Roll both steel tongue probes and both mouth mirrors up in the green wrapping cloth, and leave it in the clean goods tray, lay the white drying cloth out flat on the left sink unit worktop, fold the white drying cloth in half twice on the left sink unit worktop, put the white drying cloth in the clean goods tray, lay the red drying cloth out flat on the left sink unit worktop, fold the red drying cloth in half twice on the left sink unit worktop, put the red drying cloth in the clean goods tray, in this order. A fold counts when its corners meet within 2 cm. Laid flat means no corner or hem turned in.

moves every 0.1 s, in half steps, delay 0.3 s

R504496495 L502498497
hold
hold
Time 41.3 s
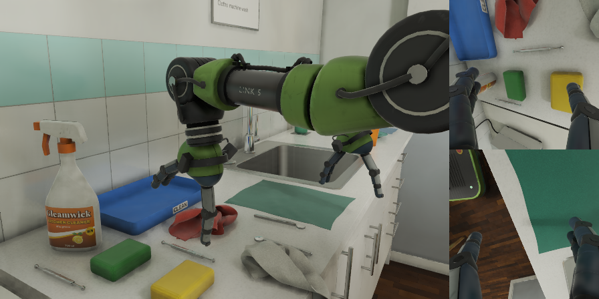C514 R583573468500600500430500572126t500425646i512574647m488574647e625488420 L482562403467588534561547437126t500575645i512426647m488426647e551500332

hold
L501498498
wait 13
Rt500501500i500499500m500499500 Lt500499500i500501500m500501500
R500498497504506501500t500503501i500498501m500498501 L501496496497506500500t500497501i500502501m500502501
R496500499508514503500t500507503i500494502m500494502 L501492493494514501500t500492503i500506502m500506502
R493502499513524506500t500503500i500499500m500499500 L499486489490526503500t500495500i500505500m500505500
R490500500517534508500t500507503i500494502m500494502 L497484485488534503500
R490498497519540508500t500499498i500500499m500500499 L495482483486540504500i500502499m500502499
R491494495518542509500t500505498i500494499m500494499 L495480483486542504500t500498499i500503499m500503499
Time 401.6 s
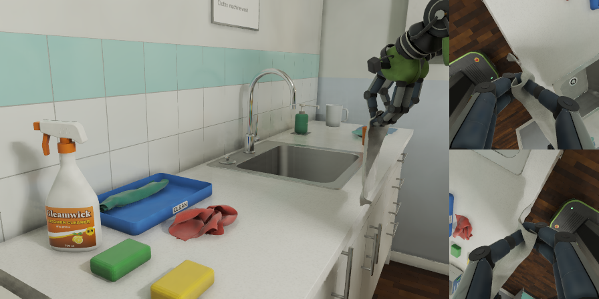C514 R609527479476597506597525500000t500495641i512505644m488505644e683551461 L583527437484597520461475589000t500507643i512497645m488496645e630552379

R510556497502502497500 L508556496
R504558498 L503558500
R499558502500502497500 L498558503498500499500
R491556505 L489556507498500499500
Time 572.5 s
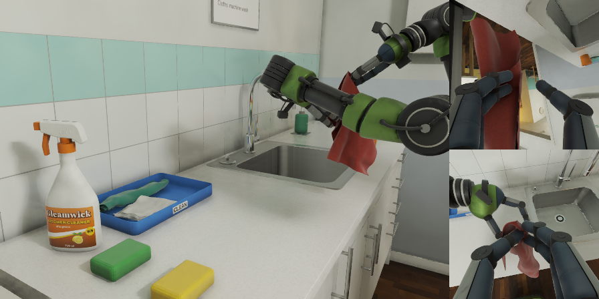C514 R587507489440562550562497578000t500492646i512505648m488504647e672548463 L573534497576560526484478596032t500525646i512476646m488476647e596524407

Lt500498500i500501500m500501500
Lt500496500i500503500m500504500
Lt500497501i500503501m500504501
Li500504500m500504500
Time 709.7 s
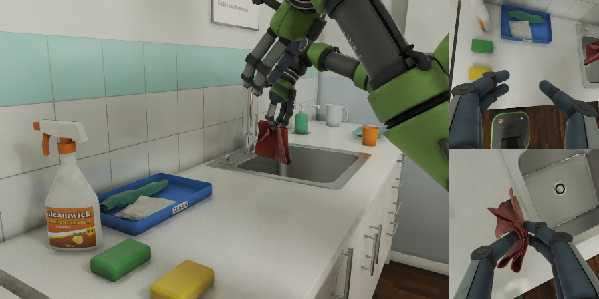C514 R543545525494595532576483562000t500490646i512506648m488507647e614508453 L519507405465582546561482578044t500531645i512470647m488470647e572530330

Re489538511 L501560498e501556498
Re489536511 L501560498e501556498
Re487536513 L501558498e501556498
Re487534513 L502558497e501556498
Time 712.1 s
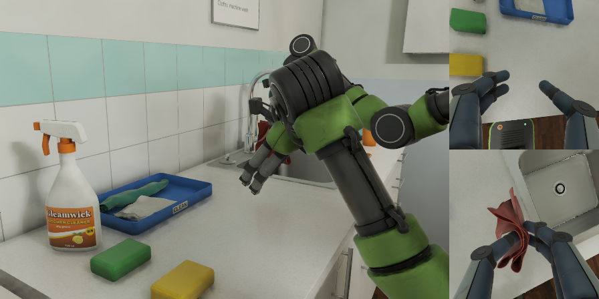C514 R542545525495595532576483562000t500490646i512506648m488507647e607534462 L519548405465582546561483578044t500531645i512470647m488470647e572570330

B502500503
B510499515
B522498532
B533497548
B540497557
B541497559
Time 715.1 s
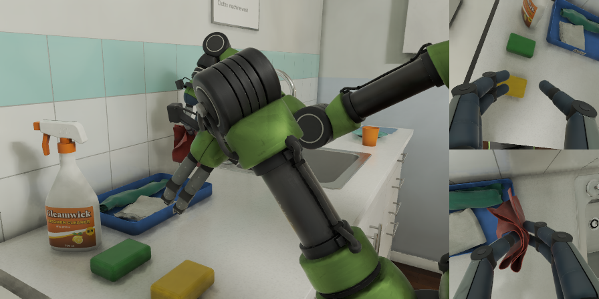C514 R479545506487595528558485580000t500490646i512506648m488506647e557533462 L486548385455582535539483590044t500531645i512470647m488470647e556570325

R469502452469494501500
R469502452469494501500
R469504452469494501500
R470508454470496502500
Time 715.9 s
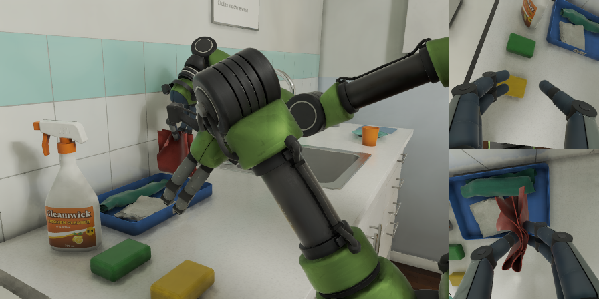C514 R469547492485599497554510584000t500490646i512506648m488506647e553526463 L486548385455582535539483590044t500531645i512470647m488470647e557570325

R475518460470500502500
R479514465475500503500
R485510470480500502500
R492506481
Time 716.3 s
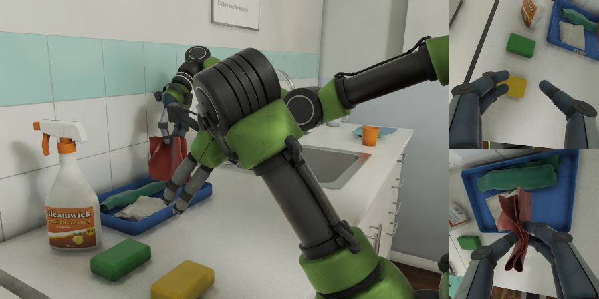C514 R464550485485597480553525581000t500490646i512506648m488506647e551522464 L486548385455582535539483590044t500531645i512470647m488470647e557570325

R497502490494500501500
hold
hold
hold
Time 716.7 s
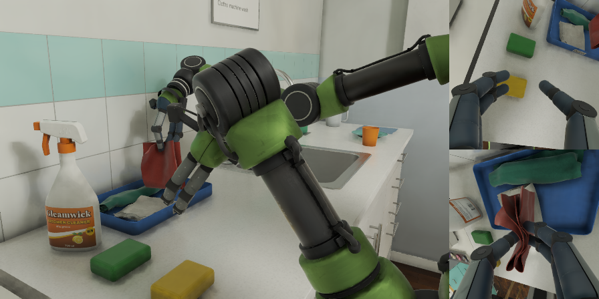C514 R461552481484594470552534578000t500490646i512506648m488506647e551521464 L486548385455582535539483590044t500531645i512470647m488470647e557570325

R502496497
hold
hold
hold
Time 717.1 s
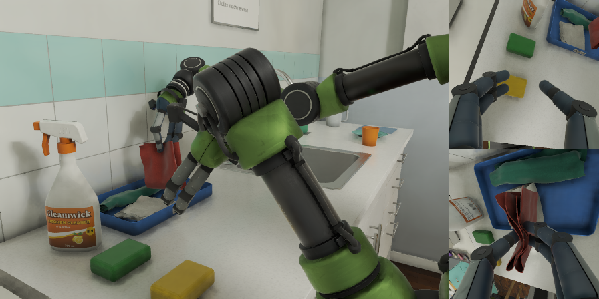C514 R461552481484594470552534578000t500490646i512506648m488506647e551521464 L486548385455582535539483590044t500531645i512470647m488470647e557570325

hold
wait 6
R503500500501500506500
R503502502503500510500
R503508505505500517500
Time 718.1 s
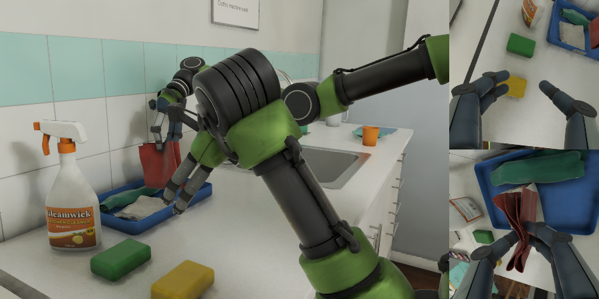C514 R461552481484594470552534578000t500490646i512506648m488506647e551521464 L486548385455582535539483590044t500531645i512470647m488470647e557570325

R504512508505500522500
R502514507505500519500
R503516505503500515500
R503516502
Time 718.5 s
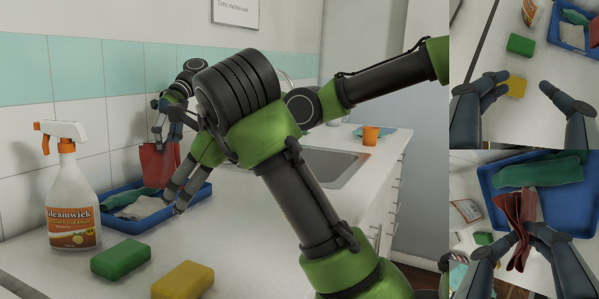C514 R461553482477593472550536579000t500490646i512506648m488506647e553525464 L486548385455582535539483590044t500531645i512470647m488470647e557570325

R504520501501500506500
R502516501501500506500
R503512500
hold
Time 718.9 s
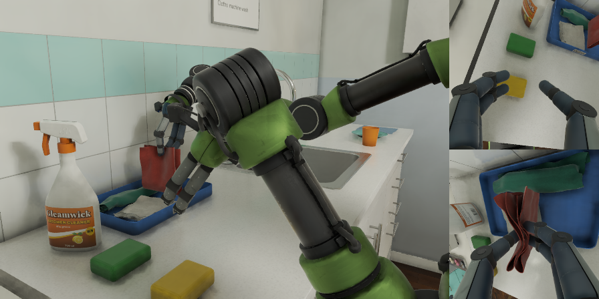C514 R461556483471592473547538580000t500490646i512506648m488506647e555529463 L486548385455582535539483590044t500531645i512470647m488470647e557570325

hold
hold
hold
hold
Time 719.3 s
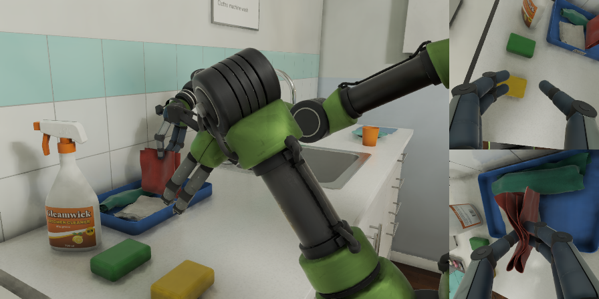C514 R461558483469591473546539580000t500490646i512506648m488506647e556531463 L486548385455582535539483590044t500531645i512470647m488470647e556570325

hold
R504496495
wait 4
R503502500
R504508501
R505514504
R506520505500500497500
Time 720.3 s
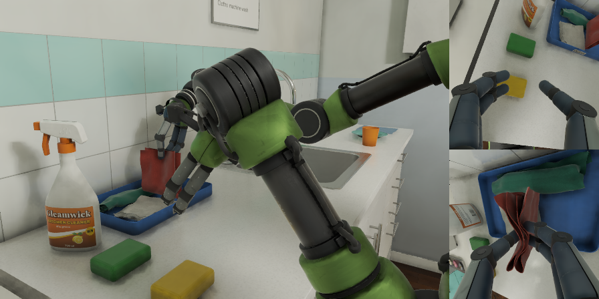C514 R461558483469591473546539580000t500490646i512506648m488506647e556531463 L486548385455582535539483590044t500531645i512470647m488470647e557570325

R508522509
R509522512
R512522514498500499500
R515522517
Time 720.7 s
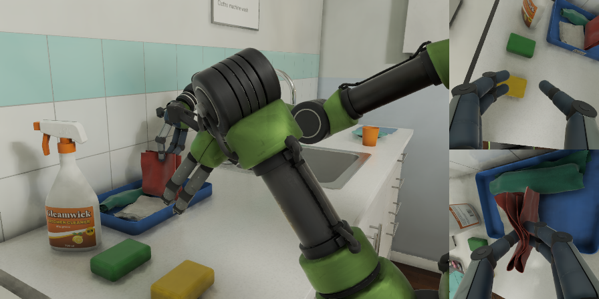C514 R462560484470591473547539579000t500490646i512506648m488506647e557531463 L486548385455582535539483590044t500531645i512470647m488470647e557570325

R516522518498500499500
R516522518500500497500
R516520518
R515520520500500497500
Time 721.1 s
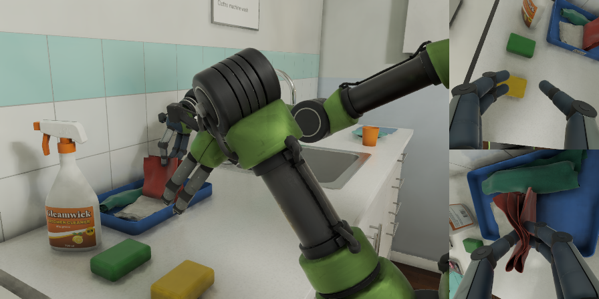C514 R463564487471592472547539579000t500490646i512506648m488506647e558531465 L486548385455582535539483590044t500531645i512470647m488470647e557570325

R515520520
R516522518500500497500
R516522518
R516520518
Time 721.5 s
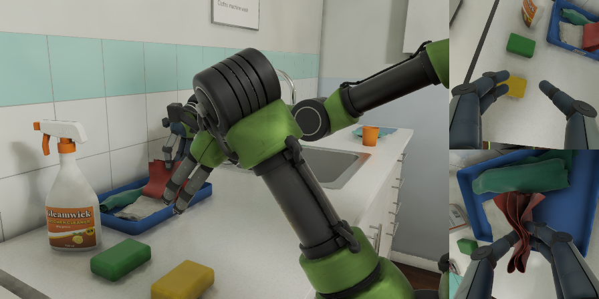C514 R466568490472592472548539579000t500490646i512506648m488506647e558530467 L486548385455582535539483590044t500531645i512470647m488470647e557570325

R513516516501500498500
R511512511501500498500
hold
R504502501
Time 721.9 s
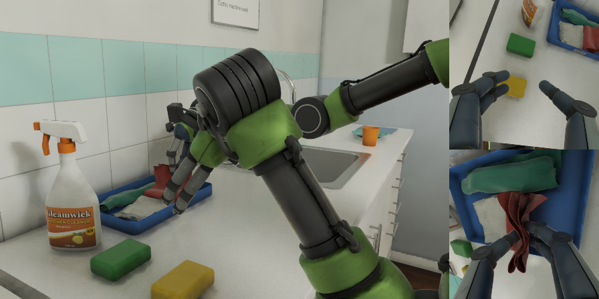C514 R468572494473592472548538579000t500490646i512506648m488506647e559529468 L486548385455582535539483590044t500531645i512470647m488470647e557570325

hold
hold
hold
hold
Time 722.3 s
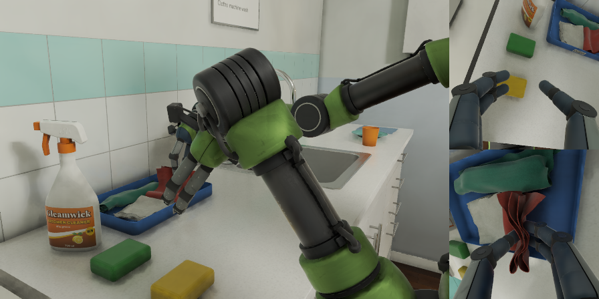C514 R469574495474592472548538579000t500490646i512506648m488506647e559528469 L486548385455582535539483590044t500531645i512470647m488470647e557570325

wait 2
R504500498
R506504502
R508510506497500500500
R511514509496500502500
R511516509
R513516510496500502500
R510516510495500503500
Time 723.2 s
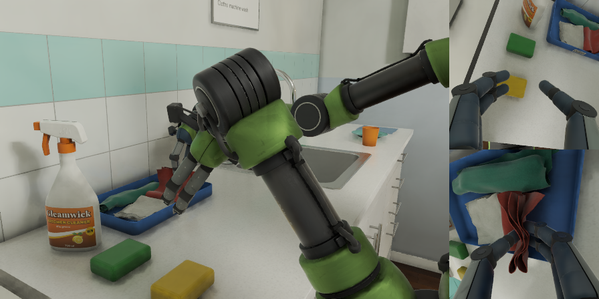C514 R469575496474592472548538579000t500490646i512506648m488506647e559527470 L486548385455582535539483590044t500531645i512470647m488470647e557570325

R509516507
R508516506498500503500
R508514503498500503500
R506512502498500503500
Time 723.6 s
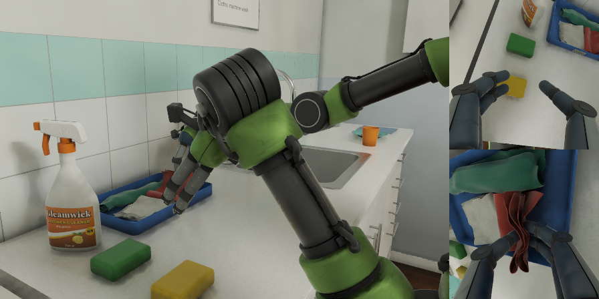C514 R471578498472591469548541578000t500490646i512506648m488506647e559525472 L486548385455582535539483590044t500531645i512470647m488470647e557570325

R504508501
R506504499499500502500
hold
hold
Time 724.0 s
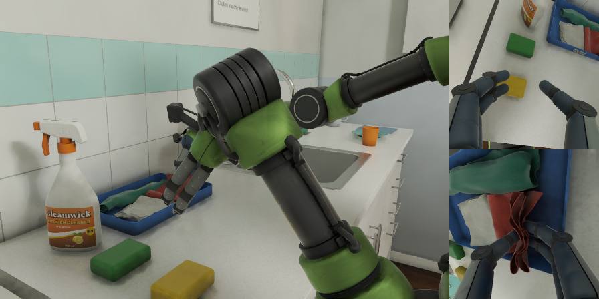C514 R471581499471590467547543577000t500490646i512506648m488506647e559523473 L486548385455582535539483590044t500531645i512470647m488470647e557570325

hold
hold
hold
R504496495
hold
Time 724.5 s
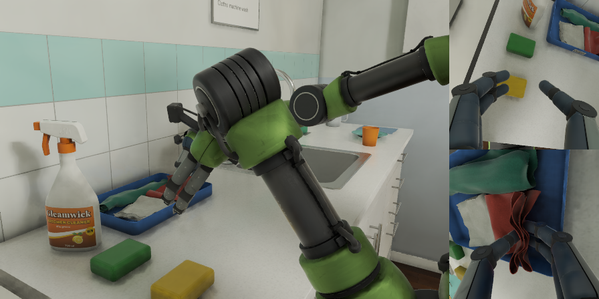C514 R472582499471590467547544577000t500490646i512506648m488506647e559523474 L486548385455582535539483590044t500531645i512470647m488470647e557570325

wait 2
R504492495507500498500t500516492i500486493m500489495
R505488494515500494500t500510495i500492496m500494497
R505484497522502492500t500495498i500507498m500508499
R508480499526502490500t500499499i500503498m500503499
R509476505529504490500t500490500i500512499m500512500
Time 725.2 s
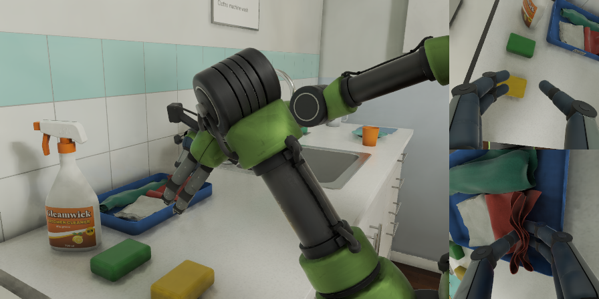C514 R472581499471591469547542578000t500490646i512506648m488506647e560525472 L486548385455582535539483590044t500531645i512470647m488470647e556570325

R511472506529504490500t500495500i500506500m500506500
R513470510529504490500t500489500i500512500m500512500
R511466511526504490500t500497500i500504500m500504500
R509462507522502492500t500491500i500510500m500509500
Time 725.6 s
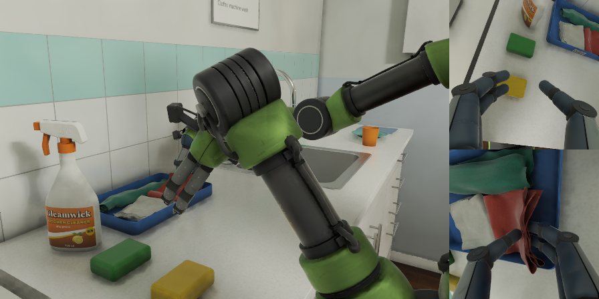C514 R473578500476596482550528582011t500485645i512513646m488513646e561532468 L486548385455582535539483590044t500531645i512470647m488470647e556570325

R506458505519502492500t500496500i500504500m500504500
R502456497516502492500t500492500i500508500m500508500
R497456490513502493500t500496500i500504500m500504500
R494460485511502493500t500494500i500506500m500506500
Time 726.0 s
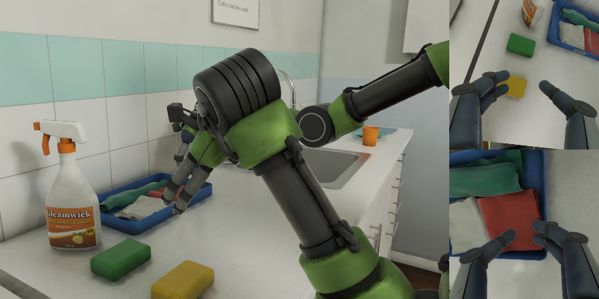C514 R474573502481598496552513584028t500477645i512522646m488522646e561534465 L486548385455582535539483590044t500531645i512470647m488470647e556570325

R492468484
R494478488
hold
R501494496501500498500
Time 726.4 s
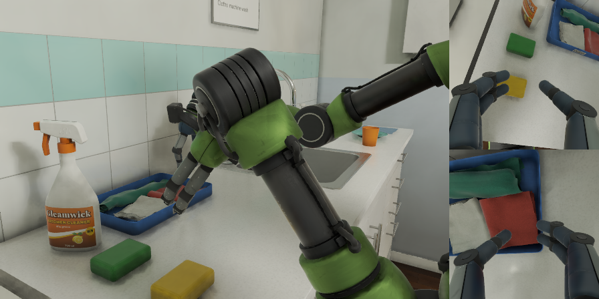C514 R474567502485599504554505584040t500471645i512528646m488528646e559533464 L486548385455582535539483590044t500531645i512470647m488470647e556570325

hold
hold
hold
hold
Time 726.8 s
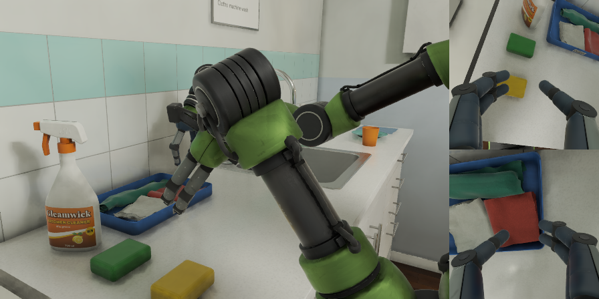C514 R473565501486599505554504584044t500469645i512530646m488530646e558533463 L486548385455582535539483590044t500531645i512470647m488470647e556570325

hold
R501498498
R500498500
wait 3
R495498483
